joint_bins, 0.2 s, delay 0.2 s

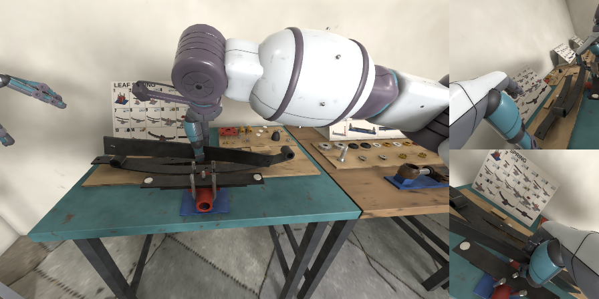R joints 134 31 -80 119 69 -97 84, 664 32 148, -6 0 -100, 100 2 -6, 3, tips 22 48 149, 29 69 151, 6 74 153. L joints 96 78 -36 93 122 -63 -29, 735 467 233, 21 -40 -89, -70 57 -42, 119, tips 21 14 152, 30 -130 154, 6 -130 154. Torso joints 280. Base. Head -4 31. Camera 268 -7 402, 85 -6 -52, -7 -100 0

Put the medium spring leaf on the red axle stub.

127 129 128 130 128 128 129 0 129 132 128 128 126 127 128 127 128 128 128 128 128 128 128 128 255 128 128 128 128 128 128 128 128 128 128 128 128 128 128 128
